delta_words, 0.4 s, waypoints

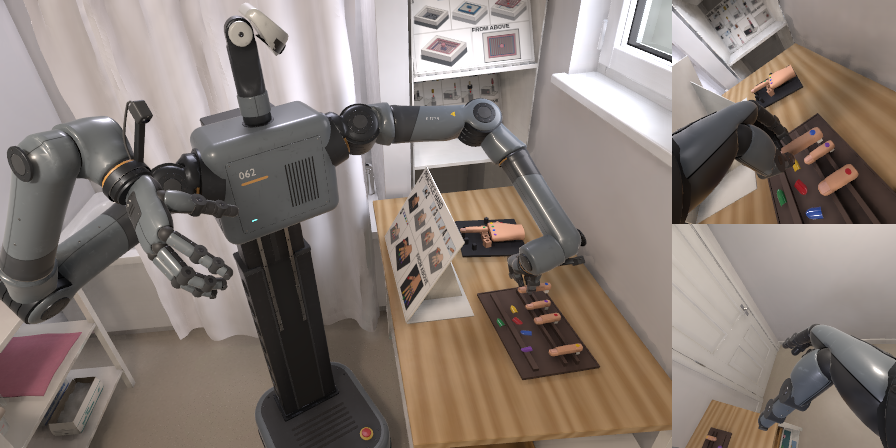R -188 337 484, 79 59 15, 2 22 -98, 96, tips 17 -13 122, 29 106 123, 6 107 125, -18 107 121. L 415 847 885, 12 99 1, 4 0 -100, 11, tips 16 -33 123, 25 -61 124, 6 -60 124, -13 -42 57. Base. Camera 953, -6 56 83, 99 11 0

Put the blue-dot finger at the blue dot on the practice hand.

R near 1 L left 21 away 100 tipleft 1 close 11t503475490i499513495m500511495r500500499 B500500500
